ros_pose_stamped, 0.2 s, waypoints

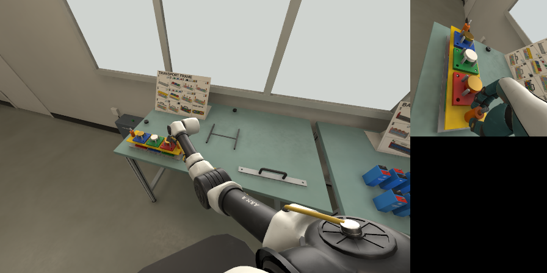R 665 -112 912, 2 1 -100, 94 34 2, 13, tips 15 33 124, 24 61 125, 6 61 125, -10 43 56, -22 42 51. Base. Head -22 45. Camera 69 -33 1558, 65 -26 -71, -37 -93 0
pose: {position: {x: 0.6650, y: -0.1115, z: 0.9118}, orientation: {x: 0.574, y: 0.819, z: 0.010, w: 0.003}}
gripper: {position: 0.0134}
thumb: {thumb_x: 0.0151, thumb_y: 0.0325, thumb_z: 0.1237}
index: {index_x: 0.0240, index_y: 0.0606, index_z: 0.1252}
middle: {middle_x: 0.0062, middle_y: 0.0612, middle_z: 0.1252}
ring: {ring_x: -0.0097, ring_y: 0.0430, ring_z: 0.0563}
little: {little_x: -0.0217, little_y: 0.0420, little_z: 0.0510}
base: {forward: 0.0000, left: 0.0000, turn_left: 0.000}
head: {pan: -0.383, tilt: 0.786}

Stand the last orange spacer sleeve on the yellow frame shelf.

pose: {position: {x: 0.6644, y: -0.1115, z: 0.9117}, orientation: {x: 0.574, y: 0.819, z: 0.009, w: 0.003}}
gripper: {position: 0.0142}
thumb: {thumb_x: 0.0151, thumb_y: 0.0306, thumb_z: 0.1236}
index: {index_x: 0.0236, index_y: 0.0617, index_z: 0.1253}
middle: {middle_x: 0.0062, middle_y: 0.0622, middle_z: 0.1257}
ring: {ring_x: -0.0098, ring_y: 0.0432, ring_z: 0.0562}
little: {little_x: -0.0213, little_y: 0.0420, little_z: 0.0509}
